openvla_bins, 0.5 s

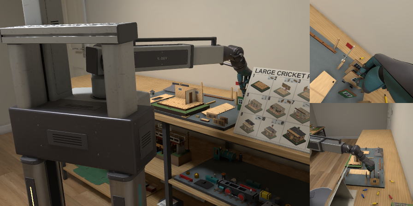R 449 -65 1757, 5 96 27, 75 -22 63, 0, tips 15 39 122, 24 54 121, 6 54 122, -8 29 69, -16 30 59. Base. Camera 550, -5 -96 -27

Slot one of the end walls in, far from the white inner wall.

126 83 115 128 128 128 0 128 128 128 128 128 128 128 129 129 128 128 126 128 129 127 128 128 128
